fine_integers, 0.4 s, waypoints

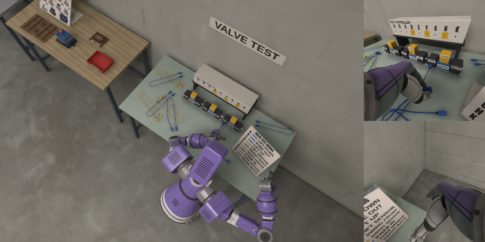R 418 -279 383, 27 46 -84, 39 -85 -34, 71, tips 16 -12 123, 15 105 124, 6 44 75, -10 40 66. L 469 193 135, 33 -32 -89, -50 -86 12, 2, tips 17 -34 124, 16 -58 126, 7 -45 62, -10 -43 56. Base. Camera -297 -197 2198, 27 30 -91, 78 -63 2
41765,-27907,38302,-26260,-4656,-5003,7140,1569,-1203,12299,1519,10499,12394,580,4375,7451,-987,4048,6612,46937,19251,13473,27561,-7051,5984,248,1684,-3393,12432,1618,-5781,12564,673,-4501,6229,-987,-4347,5605,0,0,0

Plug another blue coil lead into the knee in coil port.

41766,-27923,38347,-26260,-4659,-5014,7121,1559,-1228,12348,1509,10585,12388,579,4374,7441,-994,4070,6639,49514,27450,11840,28857,-987,6557,0,1901,-5193,11833,1919,-3972,11859,672,-4500,6215,-986,-4355,5608,11,0,-3
